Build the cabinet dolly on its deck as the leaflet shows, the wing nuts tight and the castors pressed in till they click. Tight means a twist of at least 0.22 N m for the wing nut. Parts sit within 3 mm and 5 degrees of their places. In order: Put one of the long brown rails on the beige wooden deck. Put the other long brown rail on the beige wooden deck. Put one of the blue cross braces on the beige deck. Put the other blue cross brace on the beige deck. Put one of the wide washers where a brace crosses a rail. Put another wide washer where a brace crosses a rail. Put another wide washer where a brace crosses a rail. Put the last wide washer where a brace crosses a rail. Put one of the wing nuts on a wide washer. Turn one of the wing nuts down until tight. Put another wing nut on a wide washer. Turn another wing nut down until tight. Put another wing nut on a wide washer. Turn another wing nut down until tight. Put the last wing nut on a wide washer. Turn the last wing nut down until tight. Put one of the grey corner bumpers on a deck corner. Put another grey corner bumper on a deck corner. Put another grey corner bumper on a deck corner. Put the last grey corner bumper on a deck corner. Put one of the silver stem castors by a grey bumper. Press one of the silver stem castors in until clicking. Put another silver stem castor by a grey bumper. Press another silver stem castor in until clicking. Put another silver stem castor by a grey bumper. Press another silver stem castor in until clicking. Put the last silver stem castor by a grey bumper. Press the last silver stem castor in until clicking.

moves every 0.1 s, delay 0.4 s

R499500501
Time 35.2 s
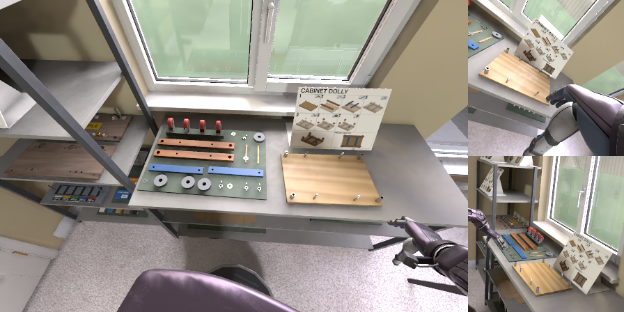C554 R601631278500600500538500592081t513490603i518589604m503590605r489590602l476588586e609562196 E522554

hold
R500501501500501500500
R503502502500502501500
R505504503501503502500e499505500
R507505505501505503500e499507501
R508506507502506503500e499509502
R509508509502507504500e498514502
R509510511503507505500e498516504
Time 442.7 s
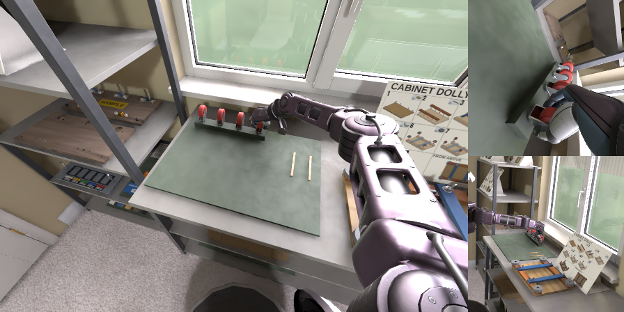C549 R525626400512591540405500531023t513521604i518556606m503556605r489552602l476553592e563566318 E485549

hold
R499492499
R499485499
R499480499e504484500
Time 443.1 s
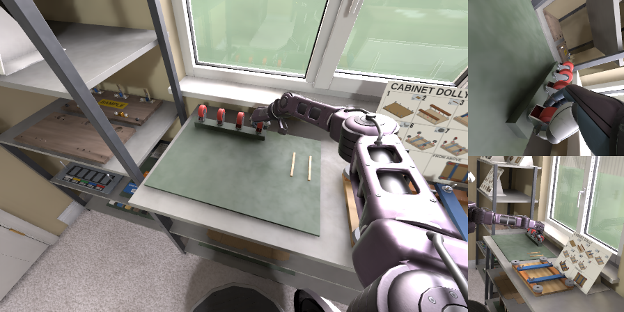C549 R525626400513591540405500531022t513521604i518556605m503556605r490552602l476551592e563566318 E485549

R500479497e506485500
R505477494500501500500e513484496
R514478488500503500500e523482491
R530483478500506500500
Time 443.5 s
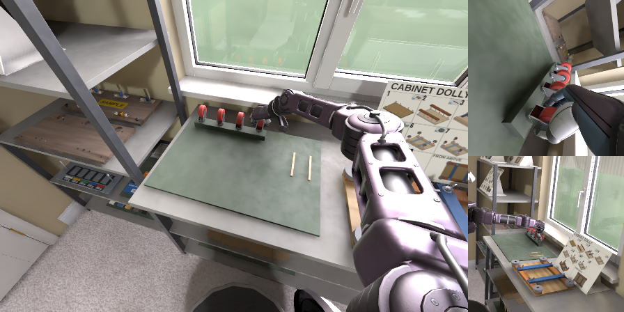C549 R525622400513591540405500531022t514521604i518556605m503556605r490551602l476551592e564562318 E485549

R544490467500508500500
R553494461500509500500
R555495459500510500500
R554496459500510500500
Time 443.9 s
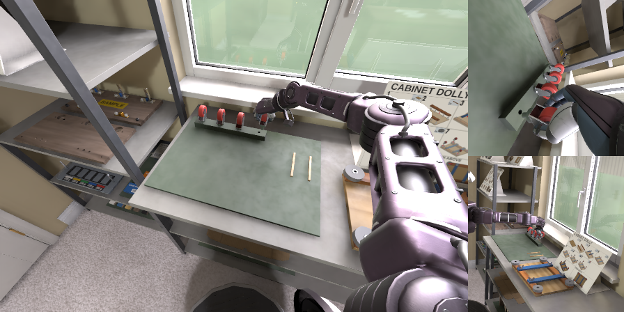C549 R531614396514591540406500535022t514521604i518556605m503556605r490551602l476551592e574555314 E485549

R554496459500510500500
R555496458499510499500
R556496458499511499500
R556496459499511500500t500526490
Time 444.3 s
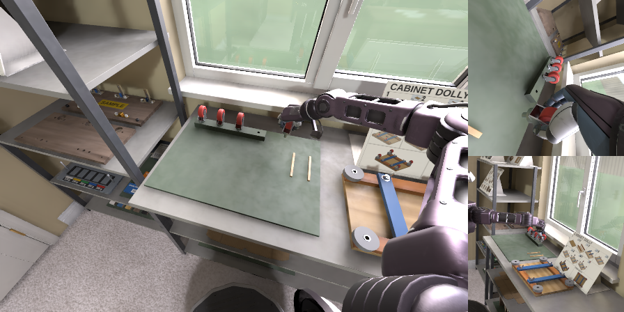C549 R553612380519590538412499547022t514521604i518556605m503556605r490551602l476551592e594551297 E485549

R555496460499510500500e520513445
R551496464500509499500e514516449
R544496469500508499500
R532497477499506500500
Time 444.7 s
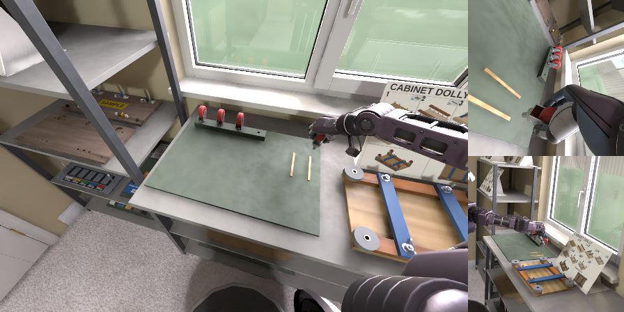C549 R576611363525591534420499560022t514521604i518556605m503556605r490551602l476551592e607554275 E485549

R522499483499505500500
R511499492
hold
hold
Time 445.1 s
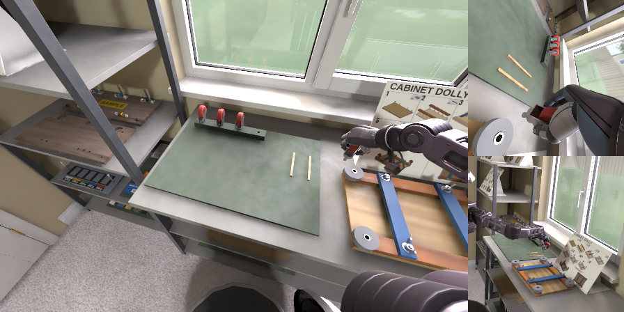C549 R594610350528591531427499568022t514521604i518556605m503556605r490551602l476551592e612560258 E485549

hold
hold
hold
hold
hold
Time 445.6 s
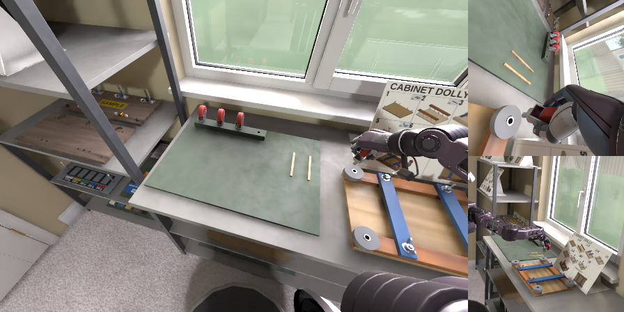C549 R598610348529591530429500570022t514521604i518556605m503556605r490551602l476551592e612560255 E485549

hold
R498499500
Rt499526490i499483495m501492498
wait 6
R502505496
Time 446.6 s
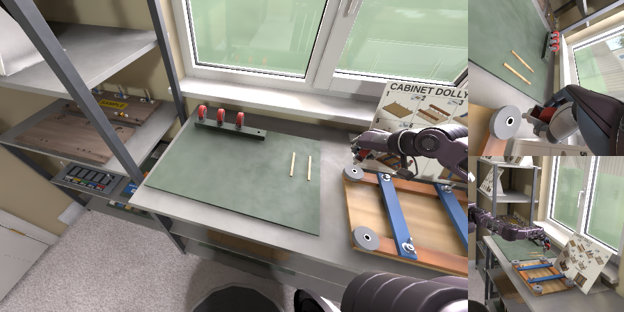C549 R597610348529591530429500570022t513521604i517556606m503556606r490551602l476551592e612560255 E485549

R505510493
R505512493500500499500
R503510496
R500506498
R499502499
hold
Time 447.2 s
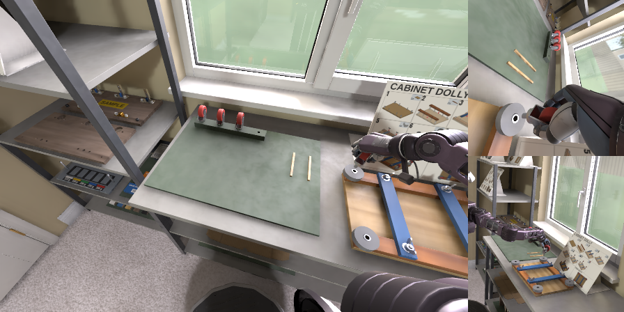C549 R599613346530591530429500570022t513521604i517556606m503556606r490551602l476551592e612561254 E485549

hold
R499500500
R499502500
R499505500499500501500
R499505499
R499505499
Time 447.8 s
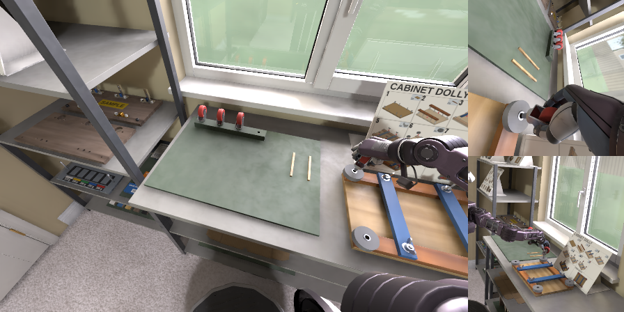C549 R600615346530590530429500570022t513521604i517556606m503556606r490551602l476551592e612561253 E485549

R498505499
R498506500
R499505500
R499505500
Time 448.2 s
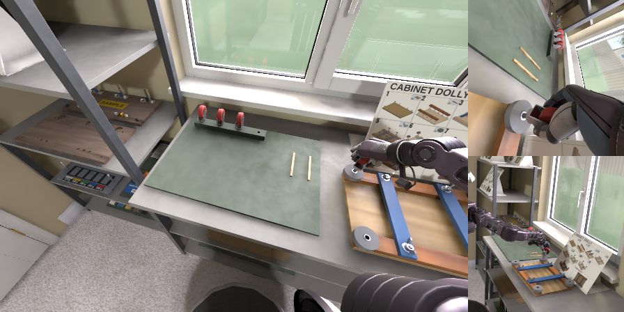C549 R600617346529591529429500570022t513521604i517556606m503556606r490551602l476551592e612560254 E485549

R499505500
R499504500
hold
hold
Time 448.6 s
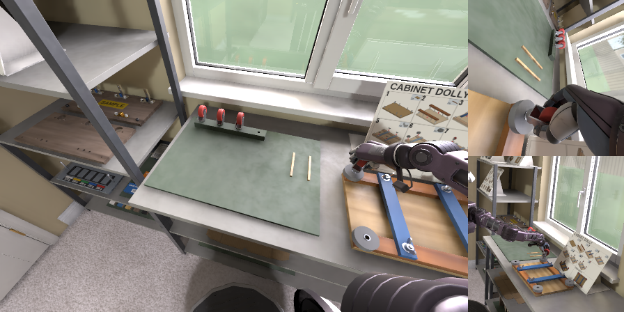C549 R600619346529591529429500570022t513521604i517556606m503556606r490551602l476551592e612560255 E485549

R498499499
hold
hold
Rt500514497i500491498m500496499r500498499
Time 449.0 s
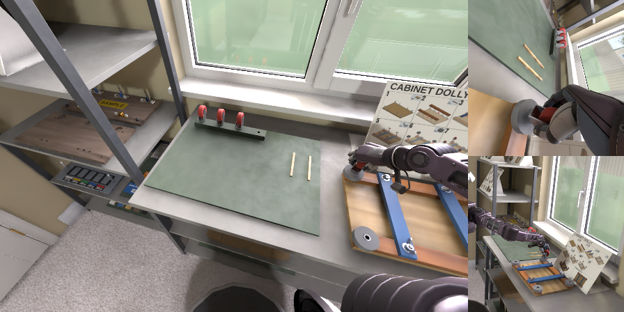C549 R600621346529591529429500570022t513521604i517556606m503556606r490551602l476551592e612560255 E485549

Rt501500500i500500501m500499500r500499500
Rt500498500i500502500m500502500r500502500l500502500
Rt500496500i500504500m500504500r500505500l500505500
Rt500491499i500511498m500511499r500513500l500516500
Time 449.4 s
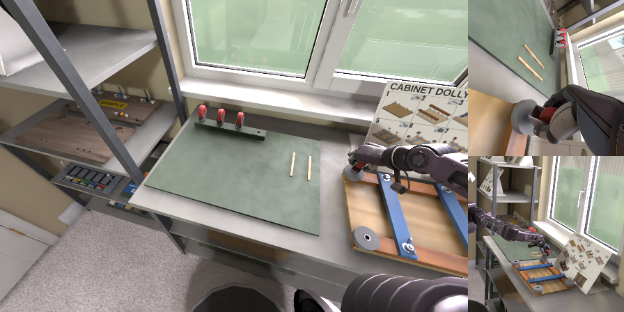C549 R600621346529591530429500570023t513521604i517556606m503556606r490551602l476551592e612560255 E485549

Rt500492500m500509500r500510500
Rt500496500i501506499m500506500r500510500
Ri501501500m500501500l501504499
Rt500502500r500503500
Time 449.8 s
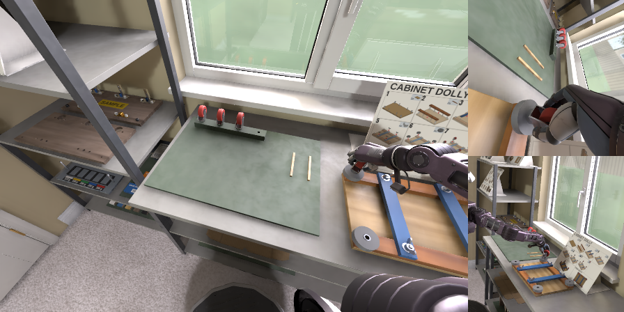C549 R599621346529591529429500570032t513516605i517561606m503560606r490557602l476557592e612560255 E485549

Ri500499500
Ri500499500
hold
hold
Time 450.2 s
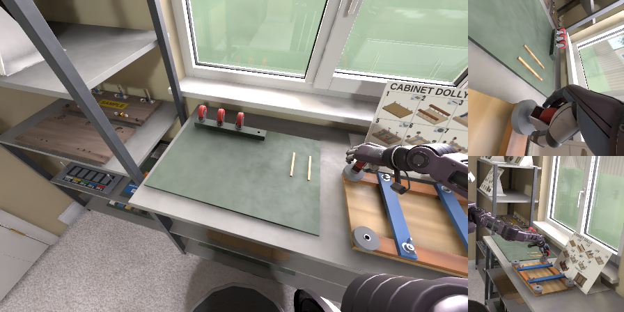C549 R600621346529591529429500570040t513513604i518566605m503566605r490566602l477568591e612560255 E485549

R499487500
R499473500
R499465499e500504493
R500466499
R503475499496500504500
R506488498491500509500
R510497497486500514500
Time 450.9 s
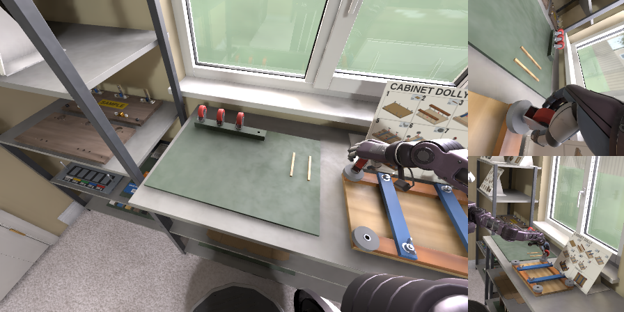C549 R600614346529591530429500570040t513513604i518566605m503566605r490566602l477568591e612561253 E485549

R512501496483500516500
R511502496483500516500
R509502496487500513500
R505501497492500507500
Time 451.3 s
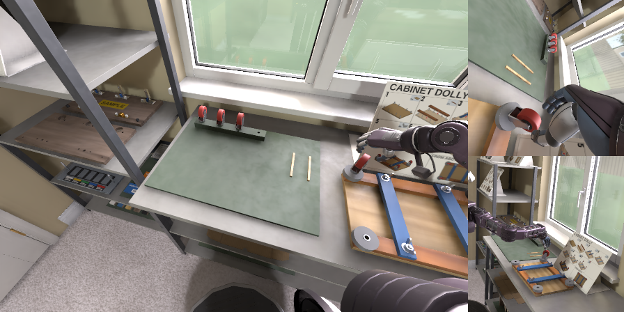C549 R601606345521595522429500570040t513513604i518566605m503566605r490566602l477568591e612560255 E485549

hold
hold
R499500500500500500500
hold
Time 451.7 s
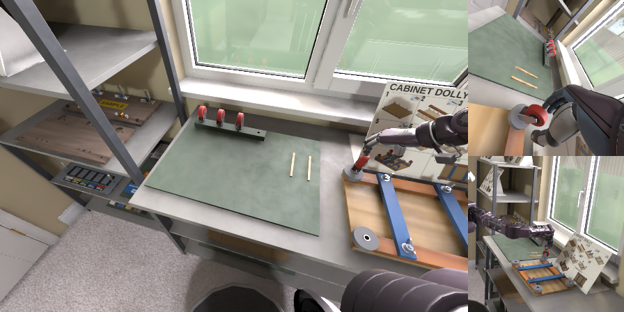C549 R605607342501600501429499570040t513513604i518566605m503566605r490566602l477568591e611558263 E485549

hold
hold
R499501500
R499503500
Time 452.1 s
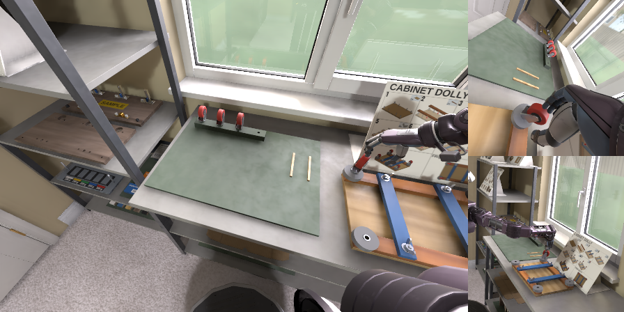C549 R606607342500600500428500570040t513513604i518566605m503566605r490566602l477568591e611558263 E485549

R499505500
R499505499
R499506499
R499508499
R499509499
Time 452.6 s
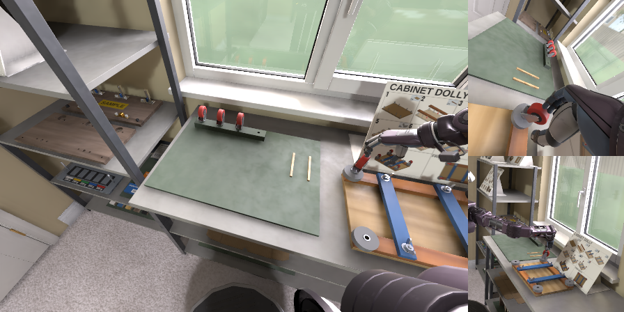C549 R606608342500600500428500570040t513513604i518566605m503566605r490566602l477568591e611558264 E485549

R500511499
R501512499i500502501m500502502
R502515500
R502517500m500503503
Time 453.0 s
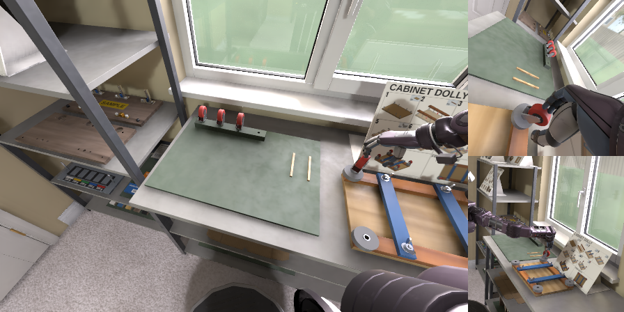C549 R605609343499600501428499570039t513513604i518565605m503564604r490566602l477568591e611558264 E485549

R500502503500500500500i500504501
Ri499504501m500505503
Ri499503501m500505503
Ri500501500
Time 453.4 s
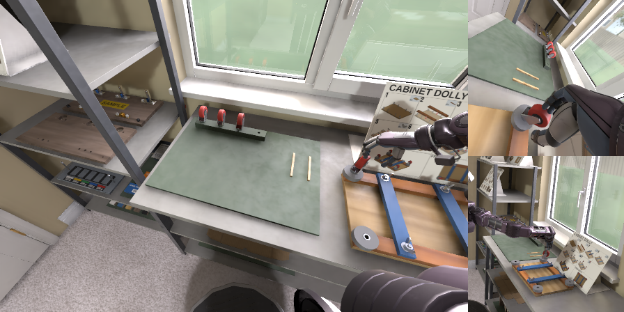C549 R605610344498600503428497570038t513513604i518563605m504564604r490566602l477568591e612558265 E485549

hold
R499504499498500499500m500501500
hold
Ri500499500
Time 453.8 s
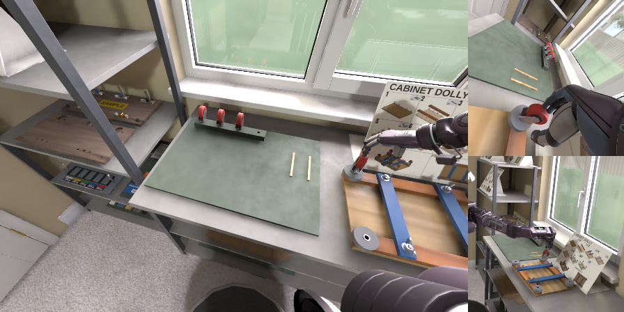C549 R605609344497600504428495570041t513513604i518567606m503567606r490566602l477568591e611558264 E485549

R497496500m501500500
R493486503500499499500t500497500i500502500m501502500r500503500l500503500
R479483512502497498500t500495500i500504500m500504500r500505500l500505500
R463489521503495497500m500503499
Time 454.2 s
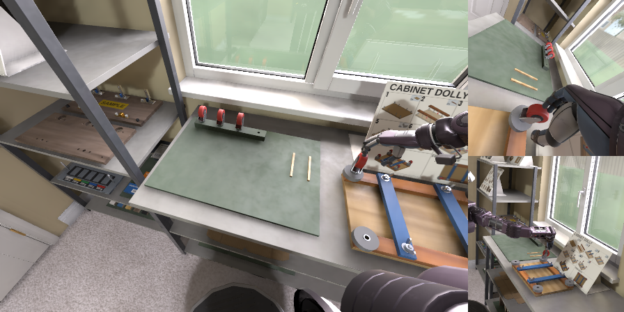C549 R605609343497600503428496570042t513513604i518567605m503568606r490566602l477568591e611558264 E485549

R450497529504493496500
R443501534506492496500
R440502536507492496500
R439503536506492495500
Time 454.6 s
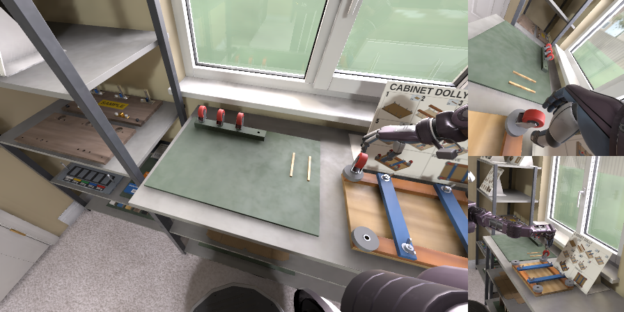C549 R599604347499600505426496568047t513510604i518569605m504570606r490570603l477571591e610556267 E485549

R439504535506491495500e476486543
R439504535507491496500e473489544
R440503536507492496500e468492544
R440504535507492496500e463494544
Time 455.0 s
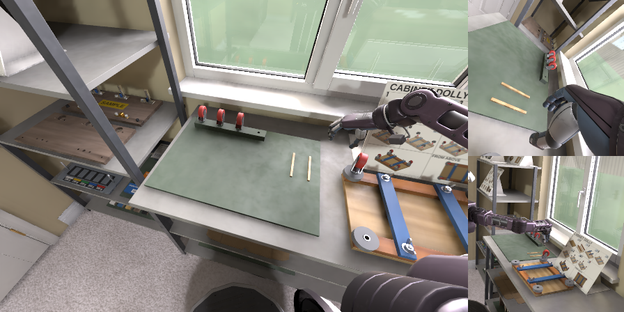C549 R577605361504599512419496559050t513508604i518570605m504571605r490571602l477573591e605552281 E485549

R439504535507492496500
R440503535507491496500
R440504535507491496500
R441504536507492496500
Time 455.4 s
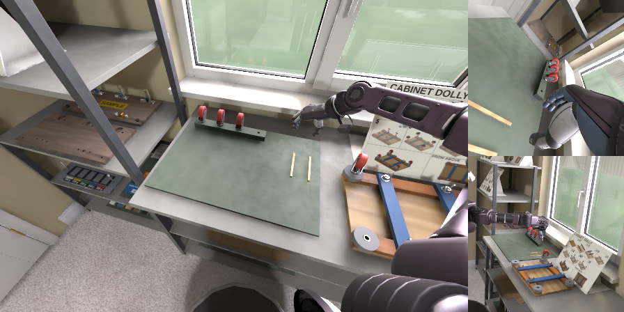C549 R552607376509597521412498548050t513508604i518570605m504571605r490571602l477573591e591548300 E485549

R444503533507493496500
R450502529506493496500
R462502522505495497500
R473501516504496498500
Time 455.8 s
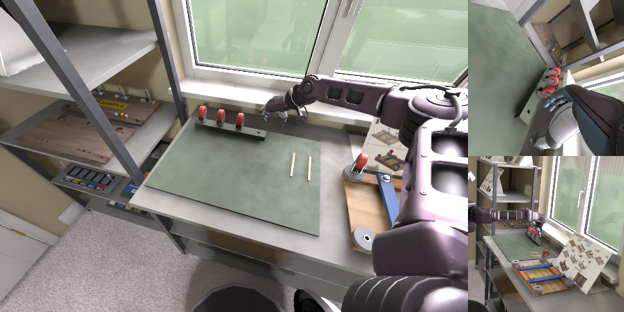C549 R528609391511595531407499537050t513508604i518570605m504571605r490571602l477573591e571550315 E485549

R485500509
hold
hold
hold
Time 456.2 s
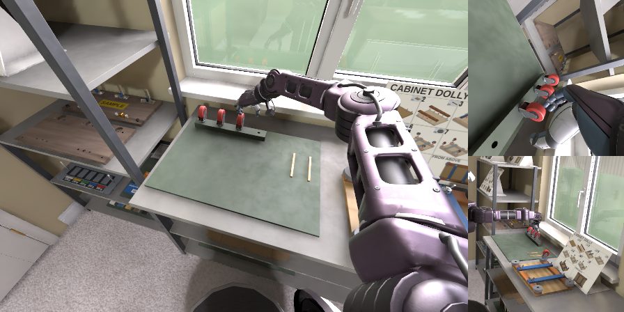C549 R510610402513592538404501528050t513508604i518570605m504571605r490571602l477573591e552555322 E485549

hold
hold
hold
hold
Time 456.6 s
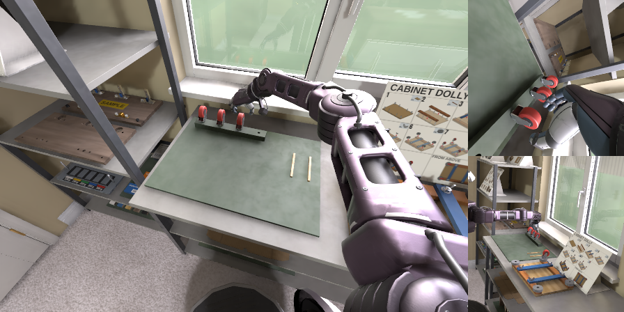C549 R507610404512591539404501527050t513508604i518570605m504571605r490571602l477573591e550556323 E485549

R500498498
hold
hold
hold
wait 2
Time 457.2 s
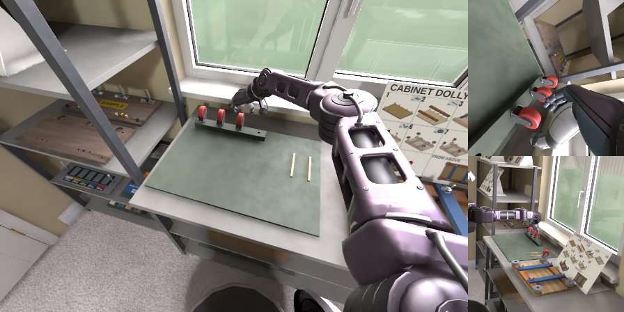C549 R507610404512591539404501527050t513508604i518570605m504571605r490571602l477573591e551556323 E485549

hold
R497506502501506500500
R494515505501511500500
R493524506500512499500
R494528505500511499500
R496526502
R498521500
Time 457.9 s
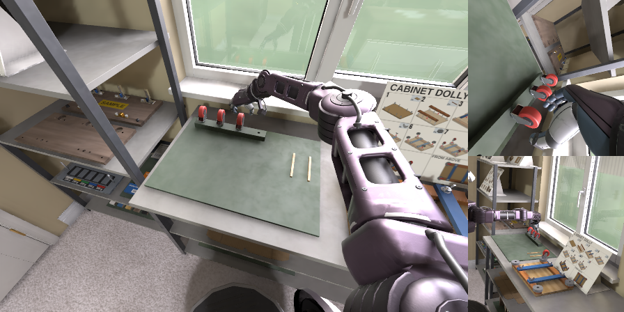C549 R506613405515591539406501535050t513508604i518570605m504571605r490571602l477573591e548557323 E485549

R500515499
R500511499
R500506498
R499502498
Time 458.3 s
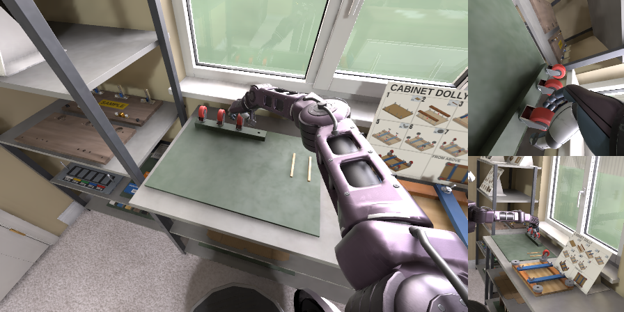C549 R505624407520591537410502543050t513508604i518570605m504571605r490571602l477573591e542563323 E485549

hold
R499499499t500506500i500495500m500495500r500495500l500494500
hold
Rt500506500m500495500l500494500
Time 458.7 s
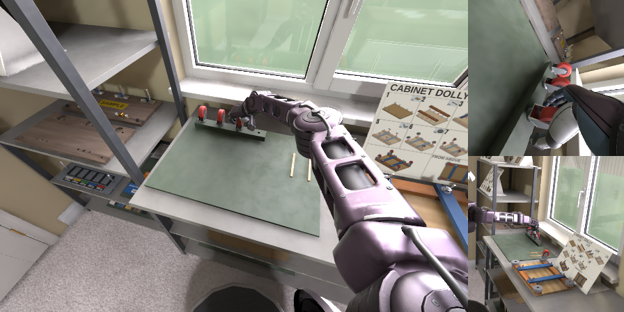C549 R505627407520591537410502543050t513508604i518570605m504571605r490571602l477573591e541566323 E485549

Rt500504500i500495500m500495500r500495500l500494500
Rt500504500i500495500m500495500r500495500l500494500
Ri500495500m500495500r500494500l500494500
Rt500504500i500494500m500495500r500494500l500494500
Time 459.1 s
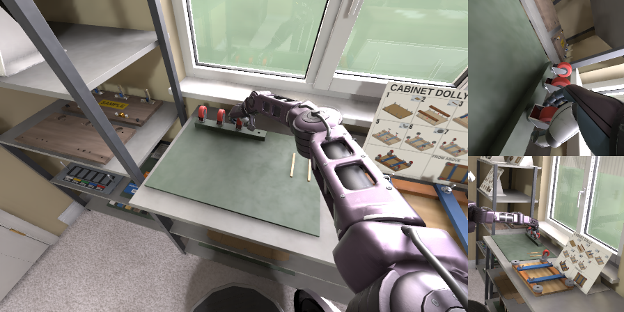C549 R505627407520591537410502543040t513513604i518566605m504567605r490567602l477567591e541566323 E485549

Rt500504500i500494500m500495500r500494500l500495500
Rt500504500i500494500m500501500r500494500l500495500
Rt500504500i500500499r500494500l500495500
Rt500502500r500494500l500495500
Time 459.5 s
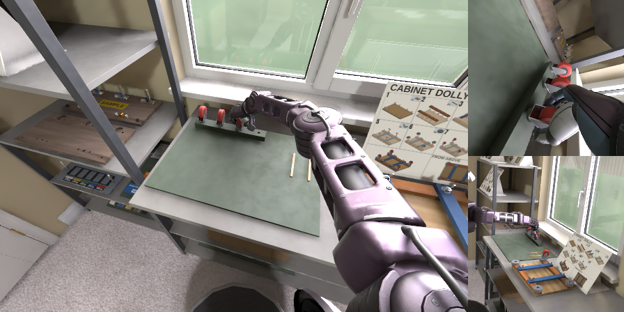C549 R505627407520591537410502543031t513517604i518560606m504561605r490560603l477560591e541566323 E485549

Rt500509498i500492498m500495499r500498499l500498500
Rt501519494i499487497m500492498r500496498
Rt502526491i499483496m500490498r500495498l500501500
Rm500494498r500496499
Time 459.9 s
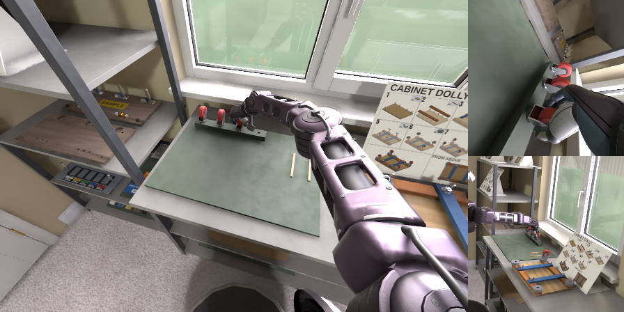C549 R505627407520591537410502543028t513520605i518559605m504562605r490554603l477554591e541566323 E485549

Rt502525491i500483495m500494498l500499500
Rr501496499l500499500
hold
hold
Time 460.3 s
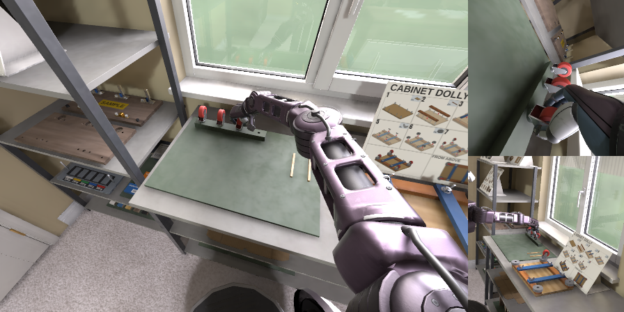C549 R505627407520591537410502543023t513522604i517557606m504557605r489553602l477553591e541566323 E485549

R499493499
R499486499
R500481499
R500479498
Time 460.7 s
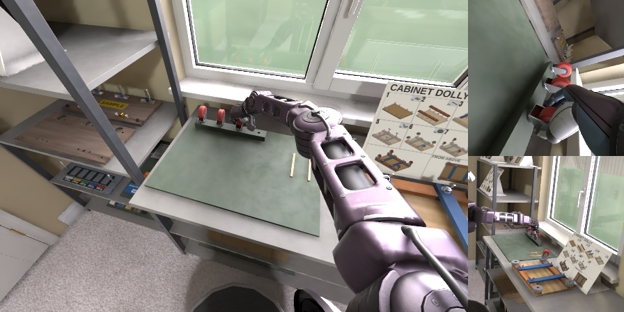C549 R505627407520591537410502543023t514522604i518557606m504557605r490553602l477553591e541566323 E485549

R500472492
R501464484
R504457469e538449492
R506458456e542449487
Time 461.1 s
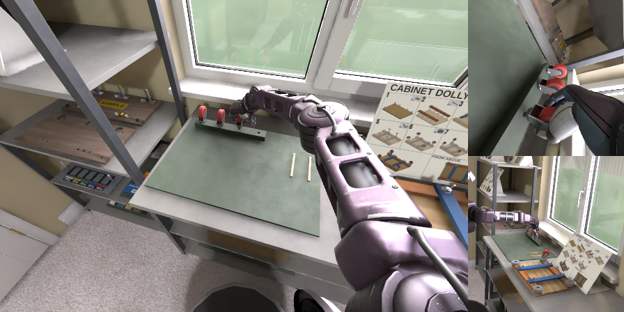C549 R505621407520591537410502543023t514522604i518557606m504557605r490553602l477553591e544561323 E485549

R506461452e542459482
R505467459
R503475470
R501483479
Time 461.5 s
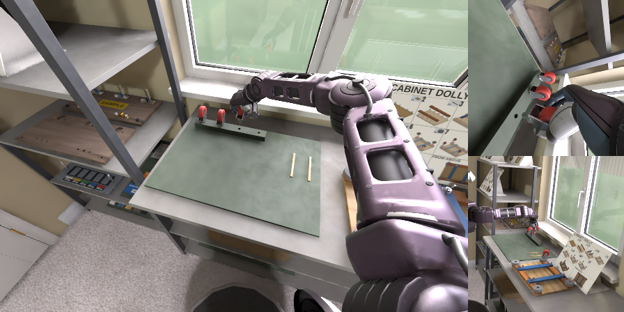C549 R507605396520591538410502543023t514522604i518557606m504557605r490553602l477553591e558543320 E485549

R500490488
hold
Rt500525490
hold
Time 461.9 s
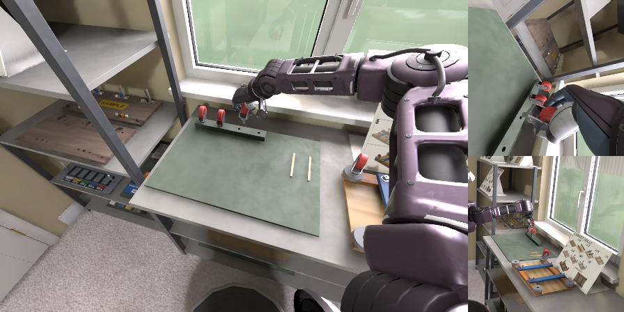C549 R508595383520591537410502543023t514522604i518557606m504557605r490552602l477553591e568535315 E485549

hold
hold
B500498497
B499493489
